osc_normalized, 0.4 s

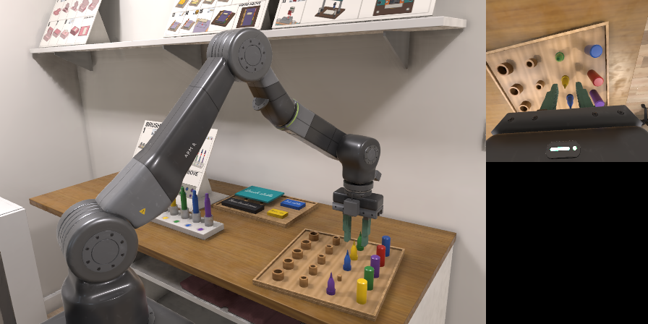R 604 -251 65, 0 0 -100, 0 -100 0, 34. Base. Camera -267 -615 529, 74 61 -27, 63 -78 -4

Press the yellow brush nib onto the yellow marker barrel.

[-0.002, 0.000, -0.085, 0.000, 0.000, 0.000, 0.38, 0.000, 0.000, 0.000]
